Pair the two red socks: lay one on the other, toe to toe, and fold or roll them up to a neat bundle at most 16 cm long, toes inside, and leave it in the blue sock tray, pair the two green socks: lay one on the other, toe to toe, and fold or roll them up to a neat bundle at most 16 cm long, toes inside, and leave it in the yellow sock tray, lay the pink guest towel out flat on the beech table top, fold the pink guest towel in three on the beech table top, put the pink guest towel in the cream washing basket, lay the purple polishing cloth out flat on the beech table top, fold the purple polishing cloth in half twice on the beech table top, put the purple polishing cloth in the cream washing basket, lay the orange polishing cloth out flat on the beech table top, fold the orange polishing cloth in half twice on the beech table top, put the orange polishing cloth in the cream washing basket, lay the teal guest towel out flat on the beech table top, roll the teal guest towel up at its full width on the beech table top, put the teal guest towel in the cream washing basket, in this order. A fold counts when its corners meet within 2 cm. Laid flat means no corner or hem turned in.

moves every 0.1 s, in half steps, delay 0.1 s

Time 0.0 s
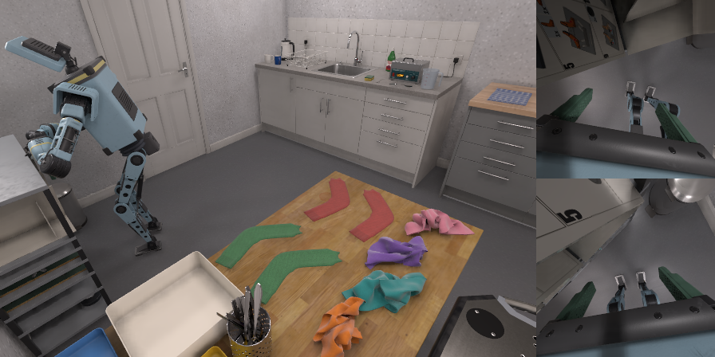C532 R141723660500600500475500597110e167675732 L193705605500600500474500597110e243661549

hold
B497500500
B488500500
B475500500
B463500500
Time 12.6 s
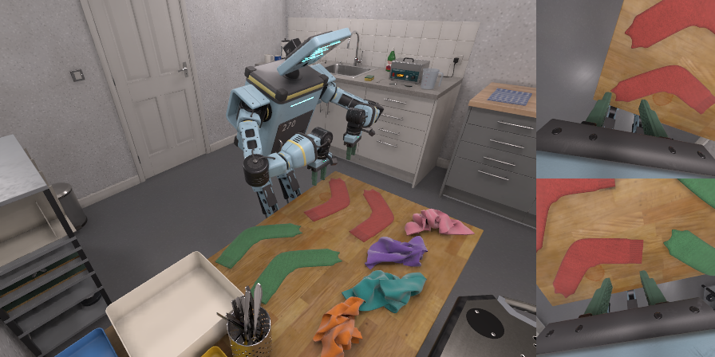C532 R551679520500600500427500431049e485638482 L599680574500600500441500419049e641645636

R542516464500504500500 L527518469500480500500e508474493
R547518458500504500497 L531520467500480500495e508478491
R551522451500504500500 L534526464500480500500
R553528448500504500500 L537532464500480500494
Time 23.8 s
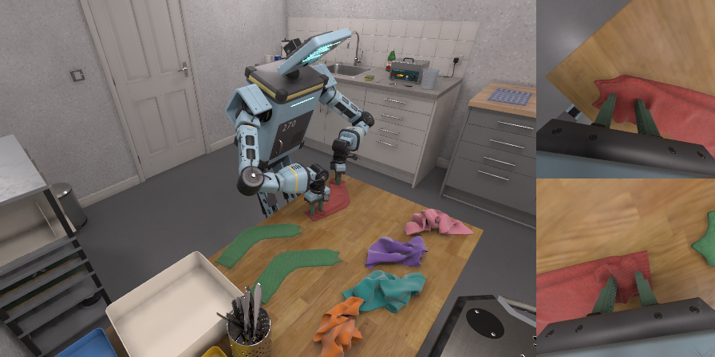C532 R549720515500600500413500451033e477655489 L587721578500600499494499400033e632662641

R493500496 L502500508
R493502496 L500502507
hold
R499498497 L500498500
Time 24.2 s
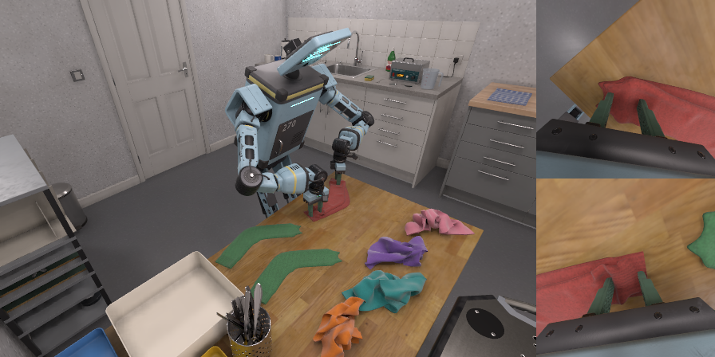C532 R548721514500600500413500451042e476654488 L587722580500600499494499400042e632661642

R501486498 L500484500e507490492
R503470499 L498468499
R502456501 L499456497
R499450502 L501452498
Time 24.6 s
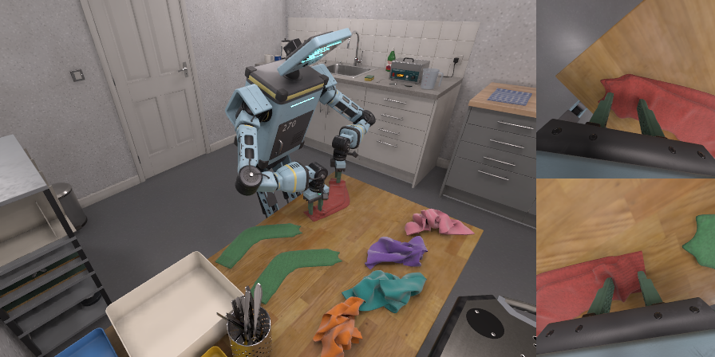C532 R548716514500600500413500451042e476653488 L587717580500600499494499400042e633660642

R499452502 L502454501
R499462502 L502462501
R500478500 L500480500
hold
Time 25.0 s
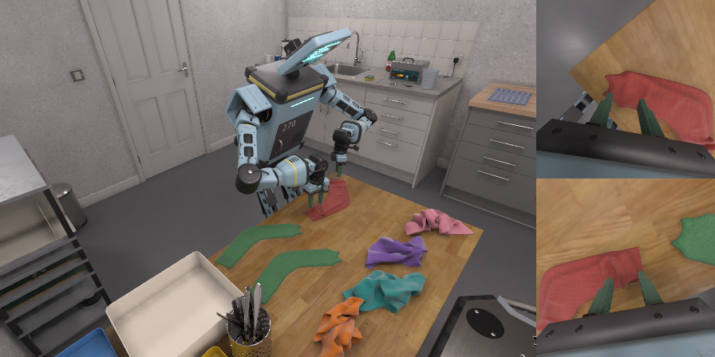C532 R548708515500600499413500451042e476650486 L587709580500600499494499400042e635657640

L500500500
hold
R498500499
R486498492 L500506504498502499500
R474494485500498500504 L500514512496504500504
R463490481e459476490 L499522518495506501500
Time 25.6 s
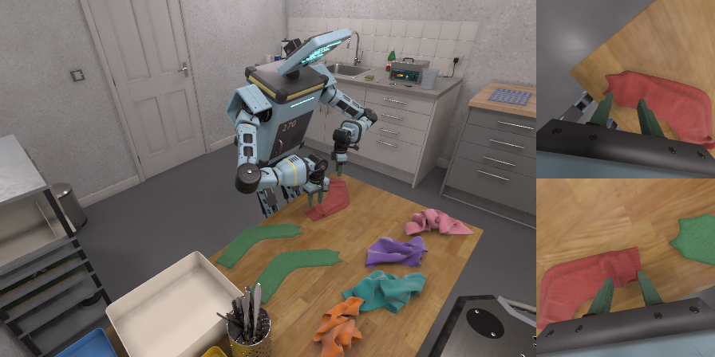C532 R547707514500600500413500451042e474649486 L587708580500600499494499400042e635657641

R455486478 L498528520495506501500
R451482474 L499532518493504500500
R447482472500498500500 L500534516493504500500
R449484473 L499532513493504500500
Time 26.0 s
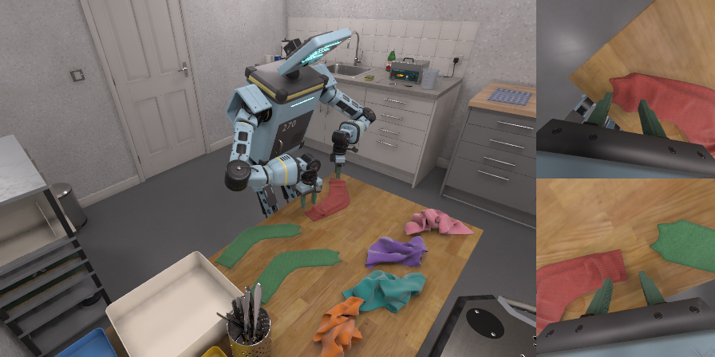C532 R538704509500600499413500450046e464644484 L587714584499600495490495401046e635658647

R451486474502498501503 L497532510493504500503e499500522
R457486478 L500528504493504500500
R467490481500500500496 L502522501495504501495
R482496492 L499512502
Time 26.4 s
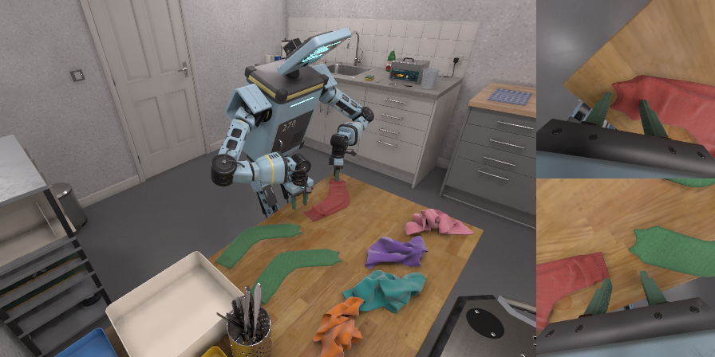C532 R528701504500600500414500449049e452638484 L587720586499599490487490401049e634658652

L500504500498502499494
L500502496
L500502493500500500493
L499500490
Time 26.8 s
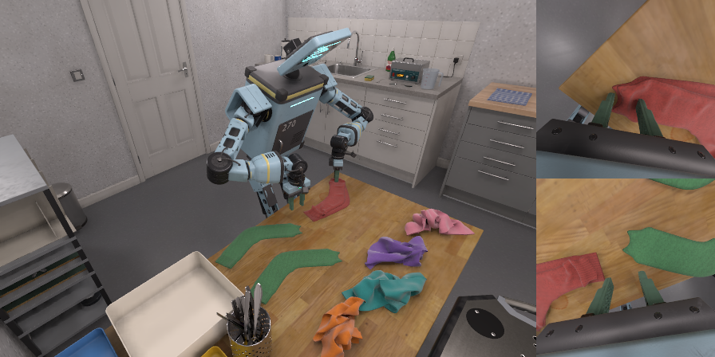C532 R525700502500600500414500449044e450636485 L587722586499599488485488402038e634659653

L499500490500500500493
L499502490
L501502491500500500490
L501502491500498500490
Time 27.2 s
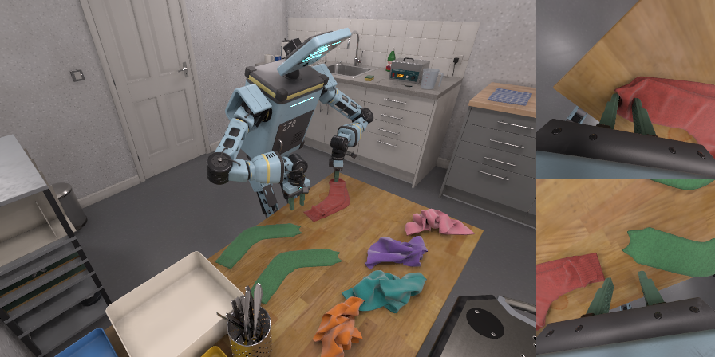C532 R525700502500600500414500449044e450636485 L586722584498599488485488402024e634659651

L500502493500498500495
L500502493
L499504495500500500497
L500504493
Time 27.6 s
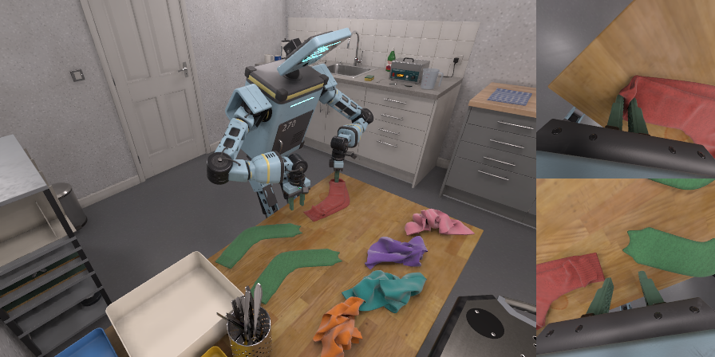C532 R525700502500600500414500449044e450636485 L586722582499599488486488402009e633660650

L500504493500500500503
hold
L498504499500500500497
hold
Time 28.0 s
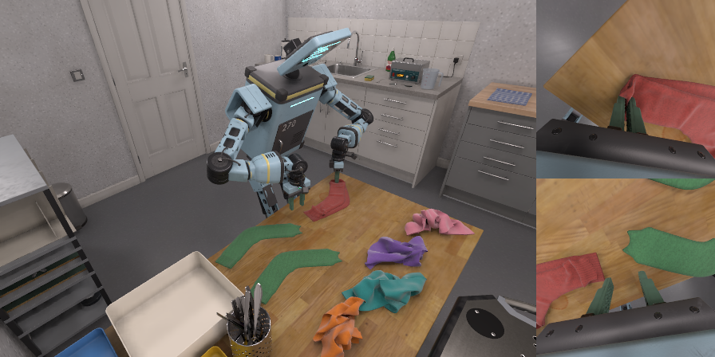C532 R525700502500600500414500449044e450636485 L586722581499599488486487402005e633660649

hold
hold
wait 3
L499488497509502501500
L499470495517500498500
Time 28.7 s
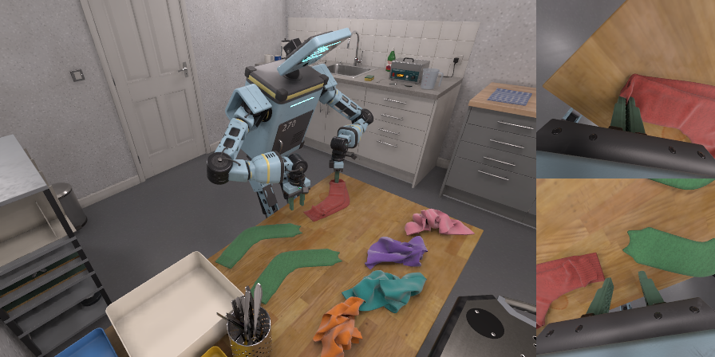C532 R525700502500600500414500449044e450636485 L586722581499599488486488402003e633660649

L498462487521500496500
L497462482521500496500
L499464474520500498500
L496468470520500498500
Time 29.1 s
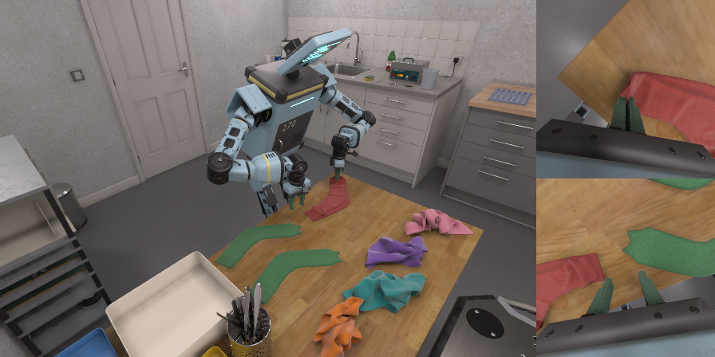C532 R525700502500600500414500449044e450636485 L586715578501600500486501401003e633659639

L497474466520500498500e491486428
L497478461520500498500e492474422
L495484458520500498500e491466419
L493488457518500497500e487466423
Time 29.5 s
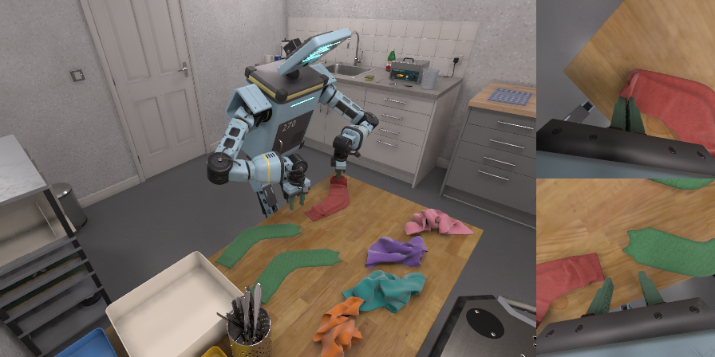C532 R525700502500600500414500449044e450636485 L585709570502599517486517402003e631656623

L495492472513500498500
hold
hold
hold
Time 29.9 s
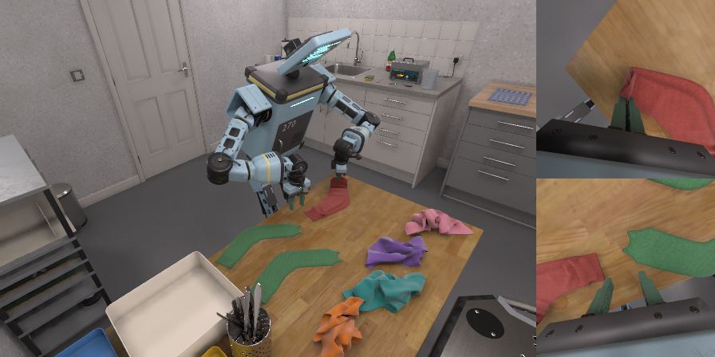C532 R525700502500600500414500449044e450636485 L584708565503597524486524404003e629652613

hold
L497500482508500498500e493482468
L494498462515500497500e480468438
L495502453520500498500e470464427
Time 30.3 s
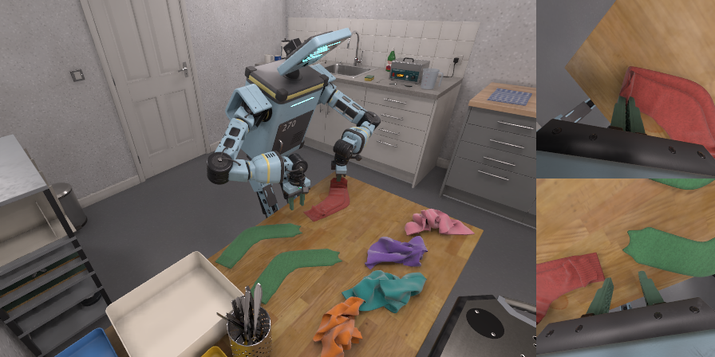C532 R525700502500600500414500449044e450636485 L584708564504596526487526404003e629651611

L495508458520500498500e466468432
L494514462520500498500e461474436
L494520466518500497500e455480442
L495524472518500497500
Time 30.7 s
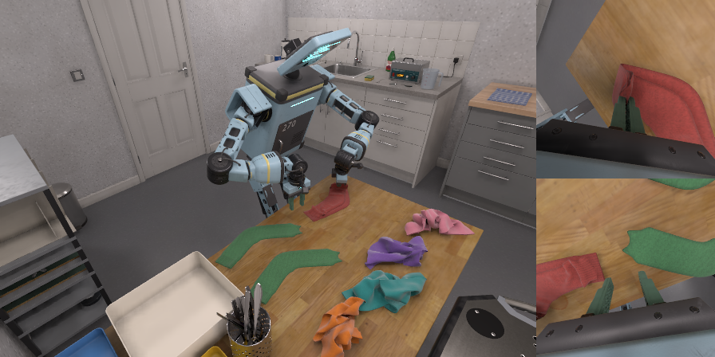C532 R525700502500600500414500449044e450636485 L582710554505591542487542410003e622644596

L497528477518500497500
L496532486520502498500
L497530489518502497500
L499520495
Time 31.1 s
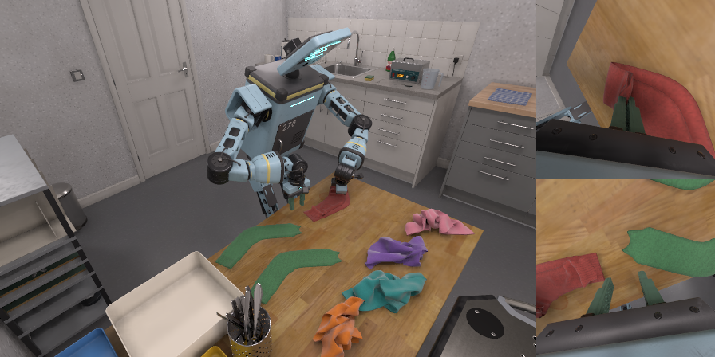C532 R525700502500600500414500449044e450636485 L582716550508584554488555417003e610645586

L501508498503500499500
L502500501
hold
L499500502500500500514
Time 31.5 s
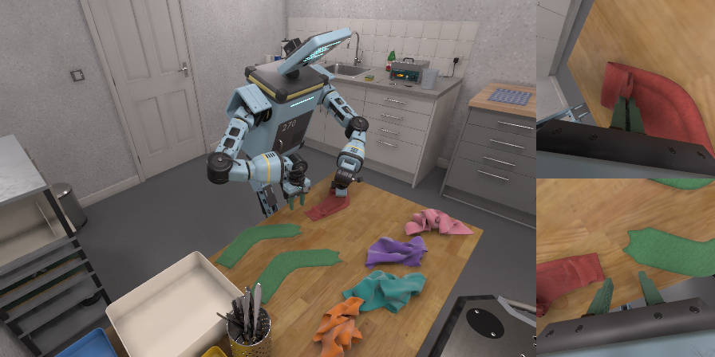C532 R525700502500600500414500449044e450636485 L582718549508582557488557419003e606646584

L499498502500500500508
L501496503500500500512
L501494503
L501494503500500500506
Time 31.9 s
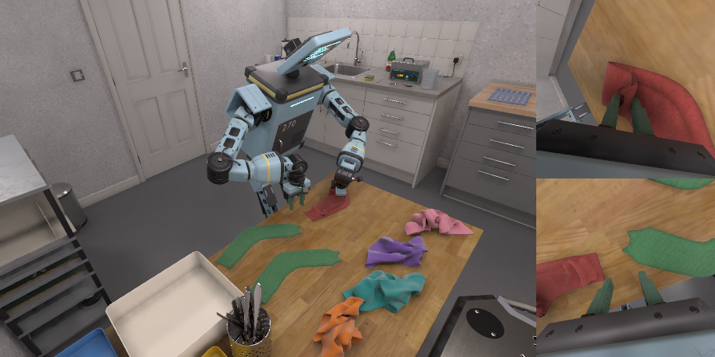C532 R525700502500600500414500449044e450636485 L582717549508582557488557419021e607646585

L500494493
L499494486500500500505
L497492482
L497488482
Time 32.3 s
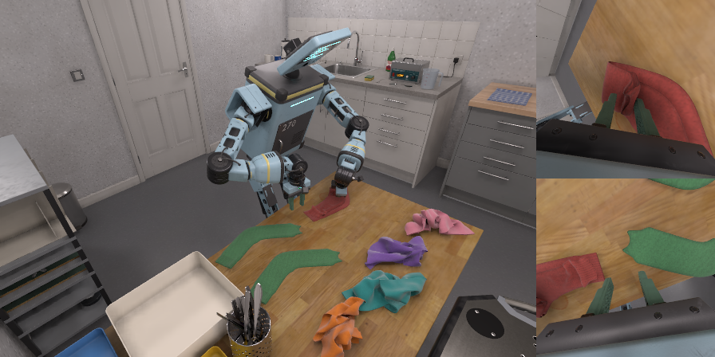C532 R525700502500600500414500449044e450636485 L582716548508582557488557419032e606645584

L497478485493500500500
L499468490483500502503
L505458503480500502500e558470524
L509452517480500502500e568462530
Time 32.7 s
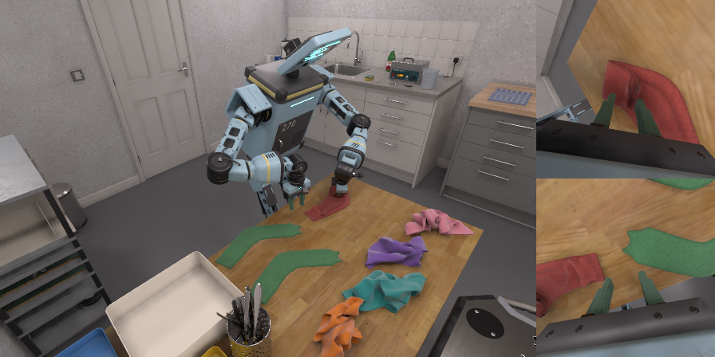C532 R525700502500600500414500449044e450636485 L581711545508585552488552416035e608643584

L511454532479500504500
L514460547479500504503
L517466558482498503500e570478566
L518470566482498503500
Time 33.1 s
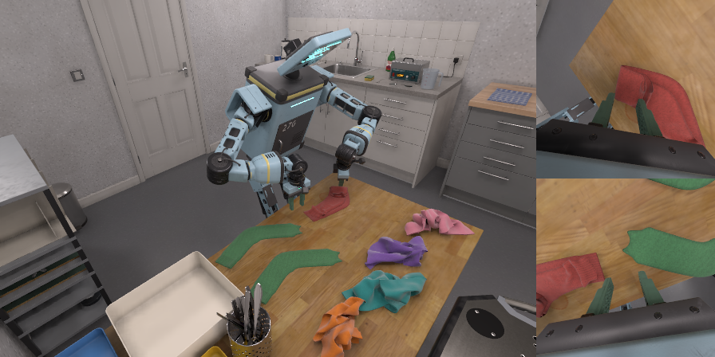C532 R525700502500600500414500449044e450636485 L584701553506593536487536408038e623636593

L516478569482500503500
L516486569482500503504
L514490568482500503500
L513494565481500505500
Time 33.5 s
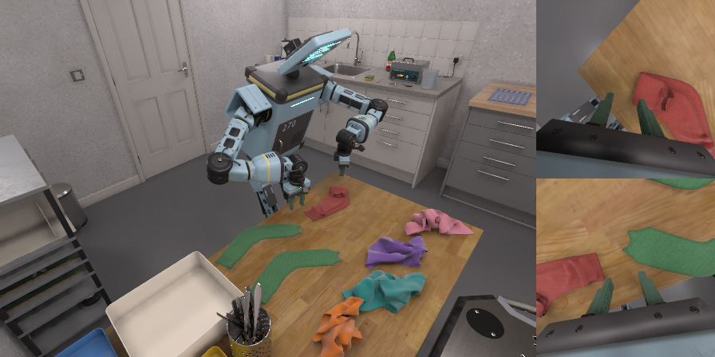C532 R525700502500600500414500449044e450636485 L587696567503598522486522403042e636633610

L511500562479500504500
L507504555480500502503
L506508545482500503500
L504510533482500503500
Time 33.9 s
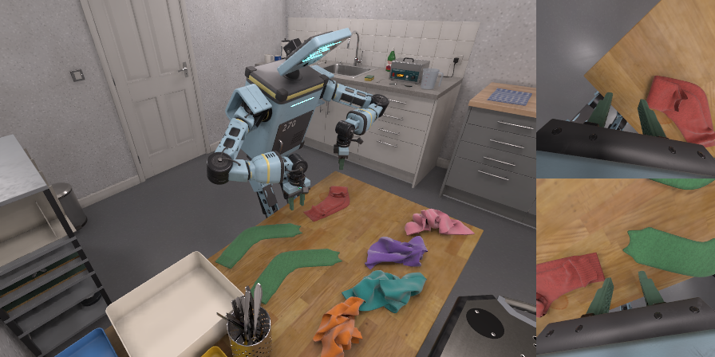C532 R525700502500600500414500449044e450636485 L589697580501600507486507401045e644634628

L502508520
hold
L500502500500500500500
hold
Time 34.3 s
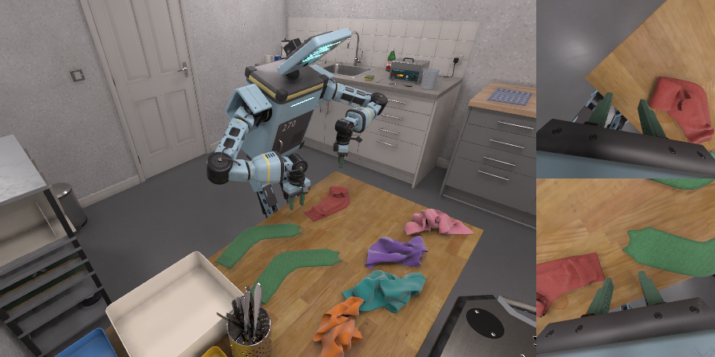C532 R525700502500600500414500449044e450636485 L590698584500600500486500401045e645634637

L500500500
R502500501500500500504
R513504505501498498500
R524510511502498497500
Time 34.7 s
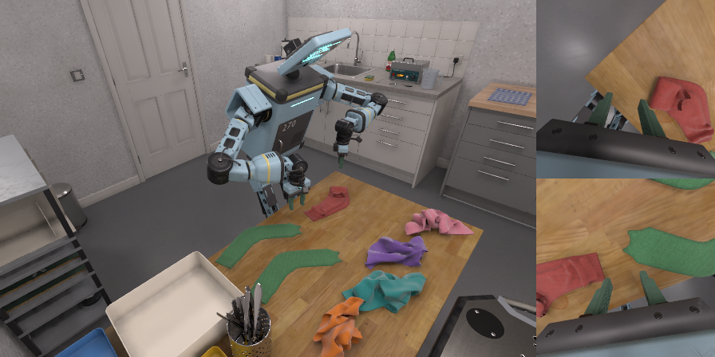C532 R525700502500600500414500449048e450636485 L590698583500600500486500401045e645634637

R534518517502498497500
R541522521503498495500
R547528523503498495500
R547532523503498495500
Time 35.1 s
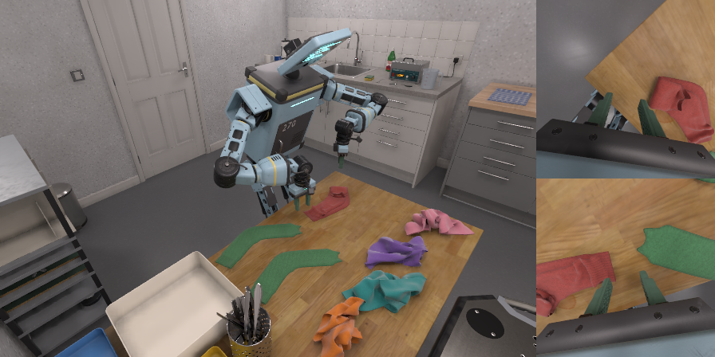C532 R533704506504600502415504448048e456641485 L590698583500600500486500401045e645634637

R545538522503500495500
R539542516503500495505e534524506
R531546514503498495500
R523546509503498495500
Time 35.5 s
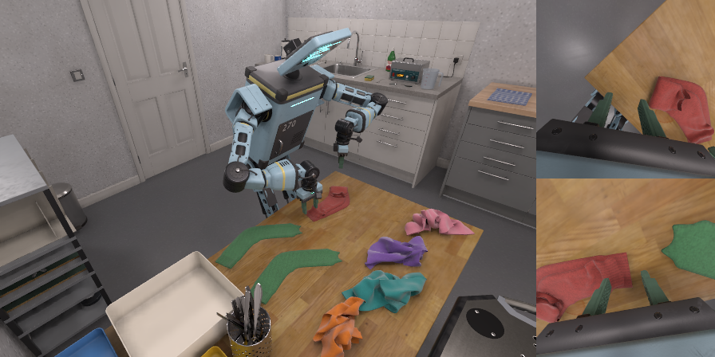C532 R542712510507600504415508447053e464647486 L590698583500600500486500401045e645634637

R512542507503498495500
R507534504503498495500
R502520501
R502508501501500498490
